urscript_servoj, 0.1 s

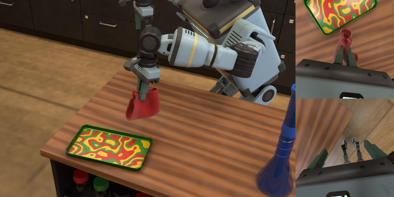R joints 151 7 -87 80 -62 101 -103, 459 20 205, 0 0 -100, 0 -100 0, 110. L joints -30 130 76 78 -80 94 38, 598 383 147, 16 3 -99, 20 -98 1, 10. Torso joints 343. Camera 965 1403 891, -29 -76 -57, -94 35 1
servoj([2.6411, 0.1282, -1.5197, 1.4023, -1.0743, 1.7604, -1.8060]) # right
rq_move(0) # right
servoj([-0.5248, 2.2664, 1.3326, 1.3605, -1.3940, 1.6450, 0.6623]) # left
rq_move(231) # left
set_torso([0.343])

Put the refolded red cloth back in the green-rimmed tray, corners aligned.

servoj([-0.5132, 2.2779, 1.2980, 1.3198, -1.4087, 1.6191, 0.8620]) # left
rq_move(242) # left
